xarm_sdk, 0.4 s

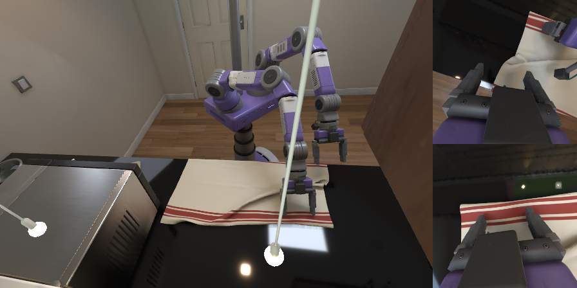R 671 -311 22, 50 -38 -78, -61 -80 0, 88. L 623 -78 88, 47 -33 -82, -57 -82 0, 90. Camera 865 -707 754, -64 35 -68, 58 81 -13
right.set_servo_cartesian([671.1, -311.5, 21.7, 179.8, -38.8, -37.2])
right.set_gripper_position(798)
left.set_servo_cartesian([623.1, -77.9, 88.3, -179.9, -35.1, -35.0])
left.set_gripper_position(815)

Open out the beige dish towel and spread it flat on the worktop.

right.set_servo_cartesian([693.4, -330.4, 17.3, 179.9, -39.0, -41.4])
left.set_servo_cartesian([623.1, -77.6, 87.9, -179.8, -35.2, -35.0])
